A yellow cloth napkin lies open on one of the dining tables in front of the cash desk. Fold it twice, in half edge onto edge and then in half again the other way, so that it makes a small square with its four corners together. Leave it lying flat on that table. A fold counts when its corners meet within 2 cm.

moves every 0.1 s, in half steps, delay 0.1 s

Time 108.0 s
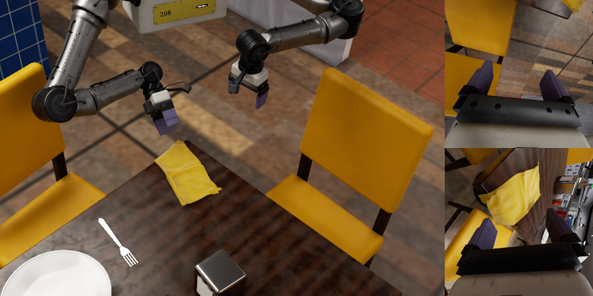C545 R476821587542551425525414456092e397783568 L534783587500600500422500562088e603738630

R493534514471500483500e478550547
R494540510471500483500e480546547
R494544508473500485500e482544546
R497542505478498487500e484536542
R499536502483498490500e493526529
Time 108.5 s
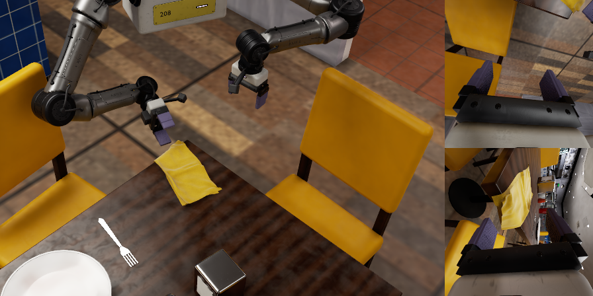C545 R475831590548524416512403479092e392794580 L534784587500600500422500562088e603738630

R500524500488500495500
R501514498493500498500
R501508498
hold
hold
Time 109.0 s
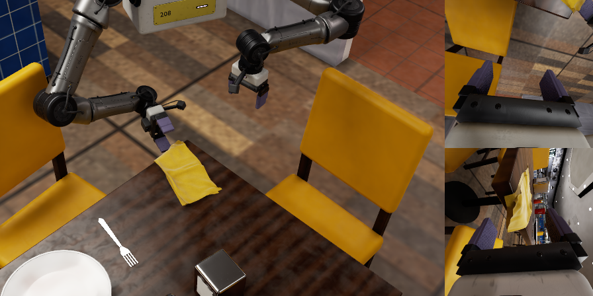C545 R475835589549517415509402485092e392797582 L534783587500600500422500562088e603738630

hold
R502500499499494498500
R503500497497488497500
R503500497495486497500
R501500498496486499500
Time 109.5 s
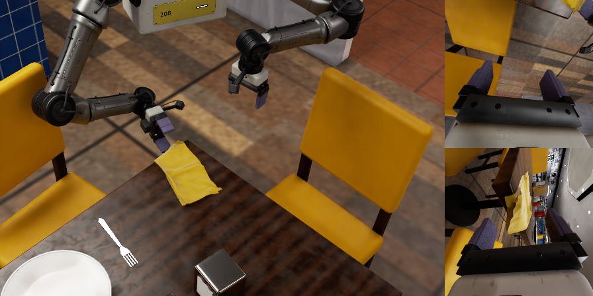C545 R475835589555515418508401487092e391795581 L533784587500600500422500562088e603738630

hold
hold
hold
R502500499499492496500
R504498499497484495500
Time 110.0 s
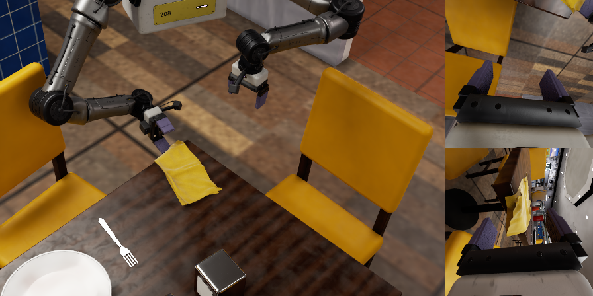C545 R476835589560513421508401489092e390793580 L534784587500600500422500562088e603738630

R501500498495484497500
R501500498498486499500
hold
R500500500499496498500
hold
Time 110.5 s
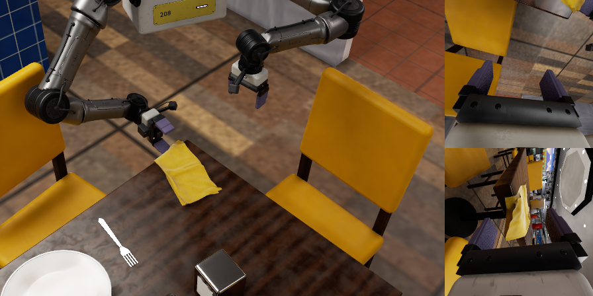C545 R476835589568510427506401492092e388791578 L534784587500600500422500562088e603738630

hold
R497522497499498502470e508502498
R495540491499496502500e510504499
R497528488500494500500
R499506488500494500500
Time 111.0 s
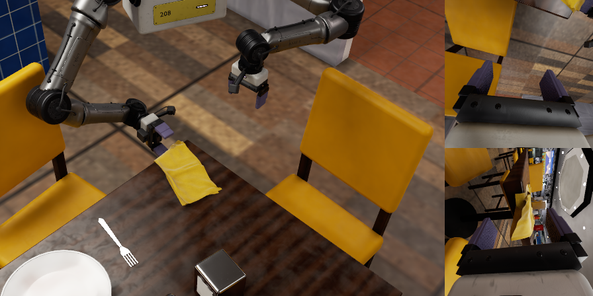C545 R476840587570510429507400493085e389791578 L534783587500600500422500562088e603738630

R501496489
R504494491
R511494489
R517496485
R519498485
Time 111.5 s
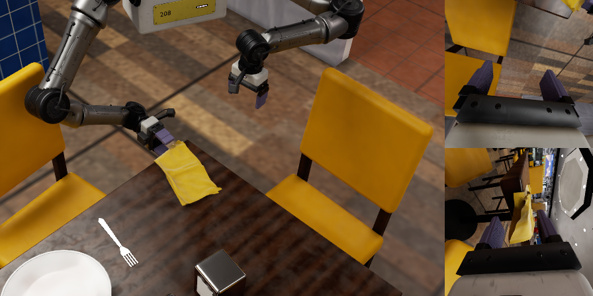C545 R478839584571510430507401493062e390789576 L534784587500600500422500562088e603738630

R515496486
R506490492
R500484500
R495480503
R493480506e494488493
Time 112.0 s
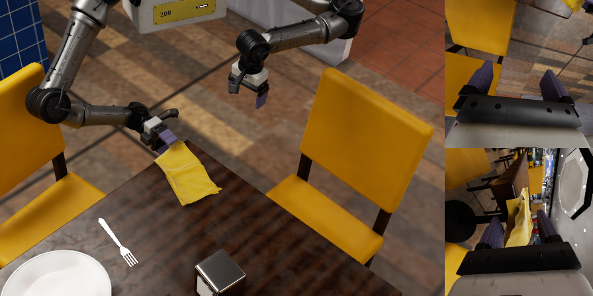C545 R479836582571510430508401493062e389788576 L533784587500600500422500562088e603738630

R493480506
R495482505
R495482505
R497484503
R502486499
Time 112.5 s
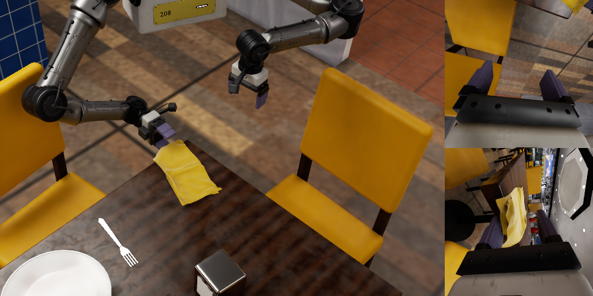C545 R478831584571510430508401493062e387786575 L533784587500600500422500562088e603738630

R505490495
R508492492
R510494491
hold
hold
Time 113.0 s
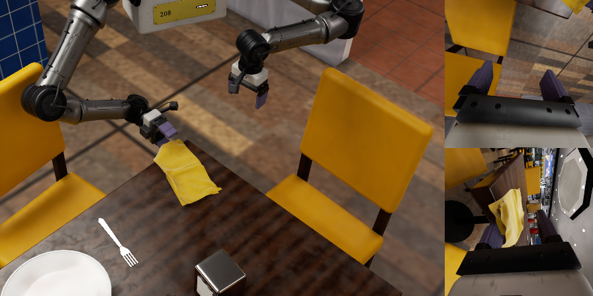C545 R479829582571510430507401493062e388785574 L534784587500600500422500562088e603738630

hold
hold
hold
R500500500500500500480
hold
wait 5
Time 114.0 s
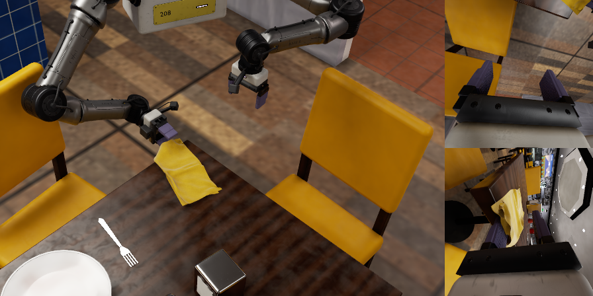C545 R479829582571510430508401493042e388785574 L534784587500600500422500562088e603738630

hold
R500506500
R499516502
R497518503500500500480
hold
hold
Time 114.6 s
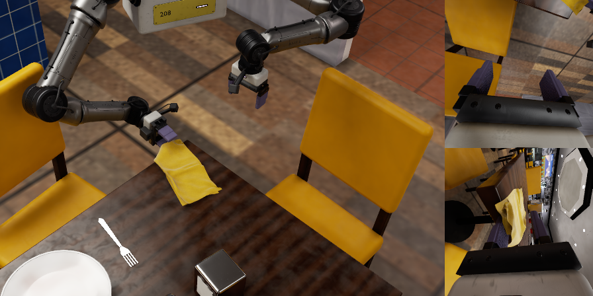C545 R479832583571510430507401493041e388786575 L534784587500600500422500562088e603738630

hold
hold
hold
R500504500
R500508500
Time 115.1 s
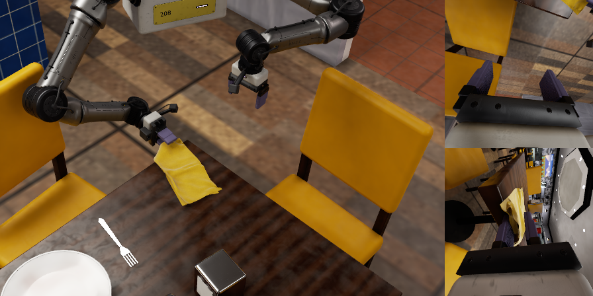C545 R479832583571510430508401493022e388786575 L534784587500600500422500562088e603738630

R501510502500500500478
hold
hold
hold
hold
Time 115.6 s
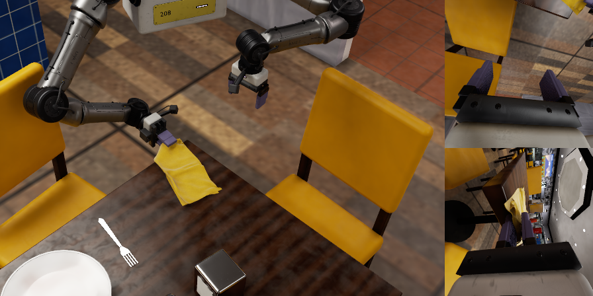C545 R479833583571510430508401493004e389787575 L533784587500600500422500562088e603738630

hold
hold
hold
R498496501502500501500
R500488500505500505500
R499480498508500508500e494480487
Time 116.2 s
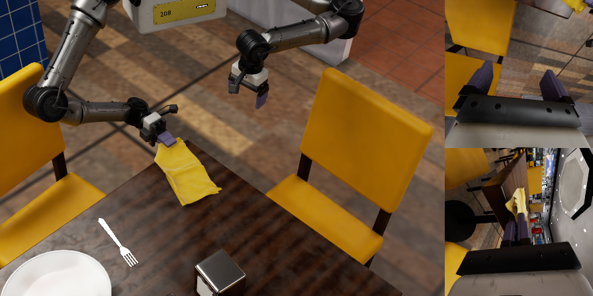C545 R479832583570513430509401491002e388786575 L534784587500600500422500562088e603738630

R499476498512500513500
R500480500511500511500
R502488499506500507500
hold
R500500500
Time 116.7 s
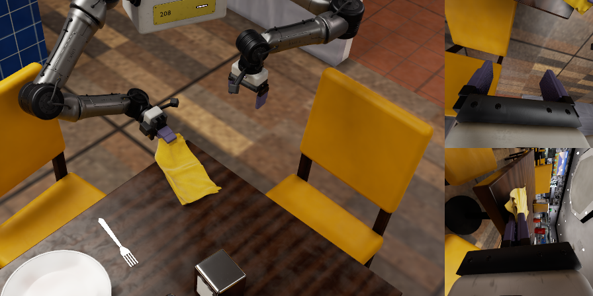C545 R479828583569522431516403485002e387782572 L534784587500600500422500562088e603738630

hold
hold
R501494498511500503500
R506480492527502507500
R510468485541502514500e495452472
R513462480548500524500e502434460
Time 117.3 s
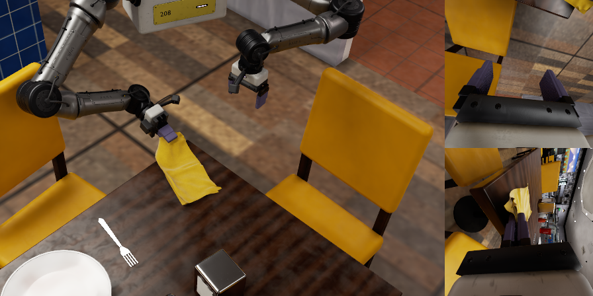C545 R480825581567538436521408468002e386777570 L533784587500600500422500562088e603738630

R515460477552500531500e510424454
R517462479553500533500e520418451
R517464477550500532500e527414453
R518468474550500530500e532414458
R517472472550502532500
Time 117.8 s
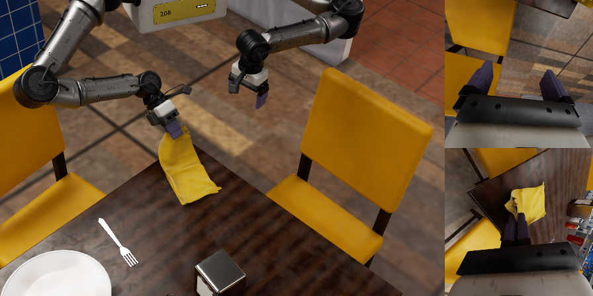C545 R484815575550578463543440432002e391755558 L534784587500600500422500562088e603738630

R521474471550502532500
R524478467552502531500
R525480462552504531500
R528486457554504533500e555480483
R531494454557504534500e562506485
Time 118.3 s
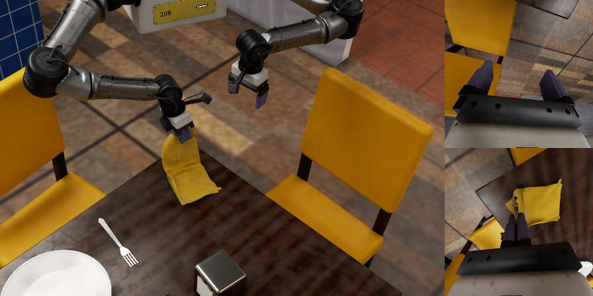C545 R491809565523597504552491415002e403740551 L533784587500600500422500562088e603738630

R533506454556504532500
R532514450552504530500
R528528451547504527500
R525534454541504522500
R523542461534502520500
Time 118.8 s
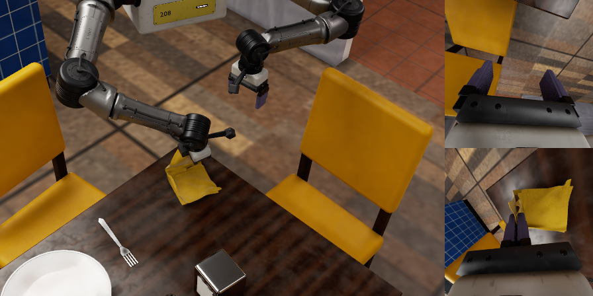C545 R499814552499588547545543421002e424747549 L534783587500600500422500562088e603738630

R521548463529502517500
R518550468522500513500
R514550474515500508500
R509542481508500506500
R505532488505500505500
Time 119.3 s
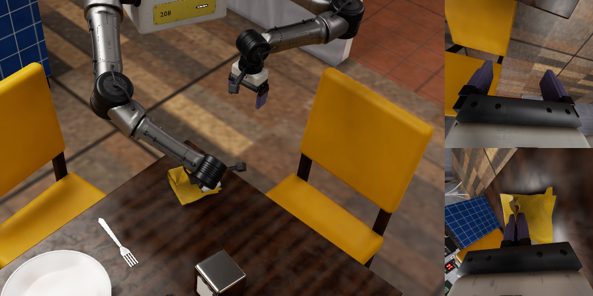C545 R504826544490576564539562432002e443759553 L534784587500600500422500562088e603738630

R502520493
hold
hold
hold
hold
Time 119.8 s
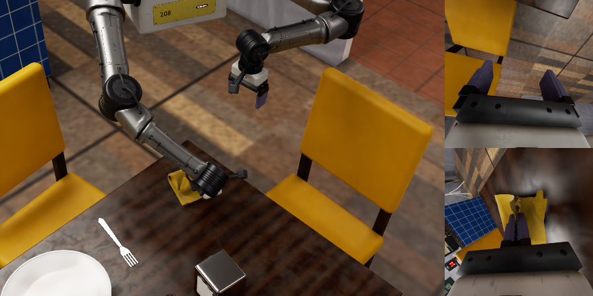C545 R504828543490576564538563432002e446761554 L533784587500600500422500562088e603738630

R497484505495500497500e480478489
R492468510488500495500
R486450518478500489500
R483442529471500485500
R478436541463500479500
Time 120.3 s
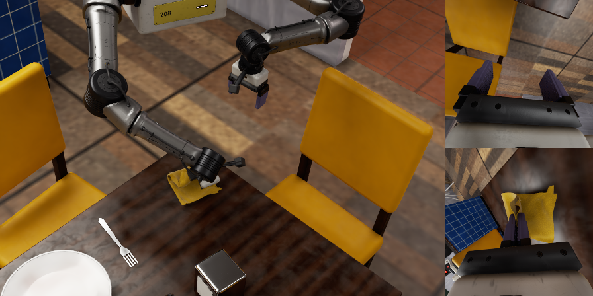C545 R502819547495585552543549424002e432751550 L534783587500600500422500562088e603738630

R474438549458500476500
R470446552458500476500
R473458553461500477500e424454504
R479472543470500481500e443464505
R485484529482500488500
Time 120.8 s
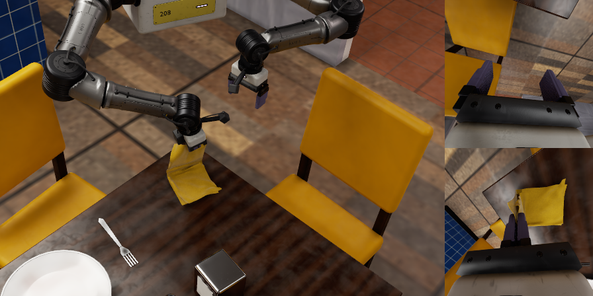C545 R495806560514597519549510413002e410738549 L533784587500600500422500562088e603738630

R494496510
R506500492505500503500
R516510475520500511500
R523516463532500518500
R527524455536500519500
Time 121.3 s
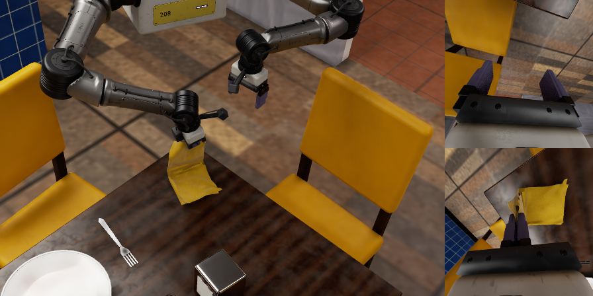C545 R497808557509595529548522415002e415740549 L533784587500600500422500562088e603738630

R527532455536500519500
R526540458534500520500
R526546460532500518500
R524550465527500515500
R521550470520500513500
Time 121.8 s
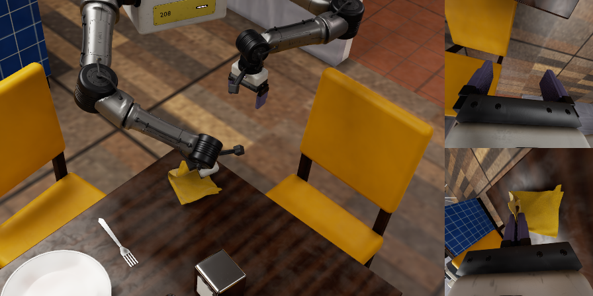C545 R504818546494582557541554427002e436752550 L534784587500600500422500562088e603738630

R514546475513500509500
R510540483510500506500e557528520
R505532488505500505500
R504524491503500503500
R501514496 L500500500
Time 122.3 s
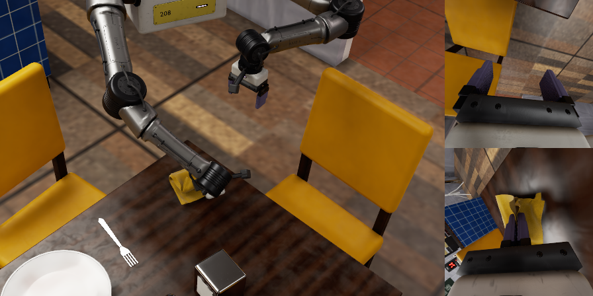C545 R507828541490576564538563432002e450760555 L534784587500600500422500562088e603738630

hold
hold
hold
R500500500500500500514
hold
R500500500
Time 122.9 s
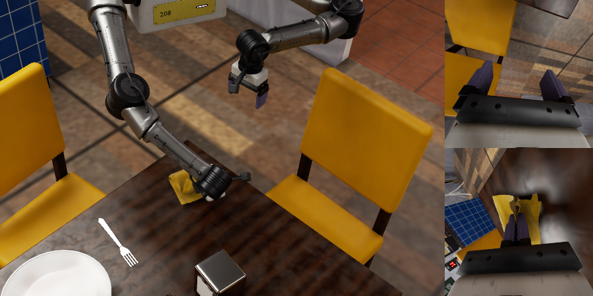C545 R507828541490576564538563432002e451760555 L534783587500600500422500562088e603738630

hold
hold
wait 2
R501500498
R503502495
R506504492
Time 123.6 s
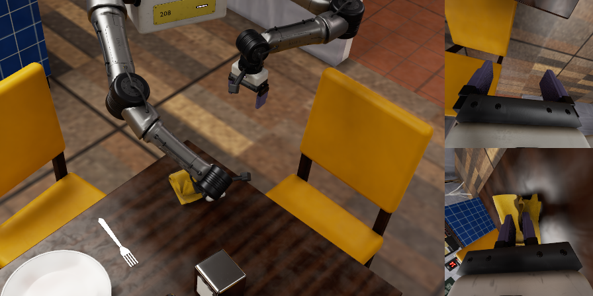C545 R507828541490576564538563432016e452760556 L533783587500600500422500562088e603738630

R507504488
R510504483498500499500
R511502480495500497500
R513500478493500496500
R512498476490500494500
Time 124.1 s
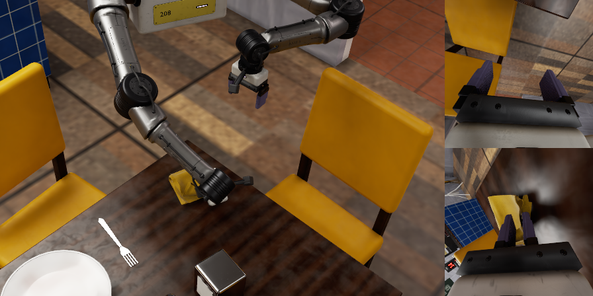C545 R509829537491577563539561431016e458762558 L534783587500600500422500562088e603738630

R513494478486500493500
R511484480481500491500
R507470486476500488500
R500458494471500485500e422444463
R497450503468500482500e410438466
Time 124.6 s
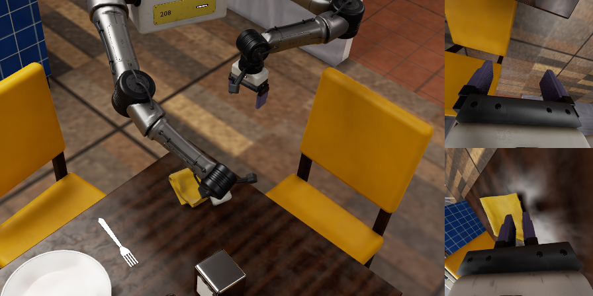C545 R512825532498587549544545422016e448754553 L534783587500600500422500562088e603738630

R494460510475500484500e431452475
R498480507e466478490
hold
hold
R500500500
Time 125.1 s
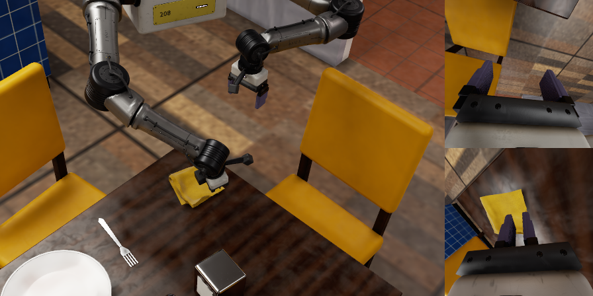C545 R511818533506593536547529417016e439747550 L534783587500600500422500562088e603738630

R495500505499510502507
R488498516495526505500
R480496524491544511521
R472496533487560514500
R467500538488570516527e447462494
